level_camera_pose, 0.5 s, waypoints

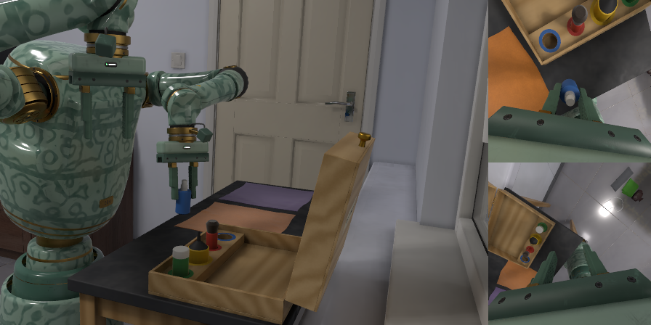R -216 107 744, -1 100 0, -89 -1 -46, 50. L -125 284 1025, 7 98 -17, -87 -2 -49, 32. Base. Camera 394, 1 19 98, 100 -5 0
R446527436499600500411499454050 L469571506507598483413498451032 B500500500

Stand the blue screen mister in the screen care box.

L494572495508598483413499451023
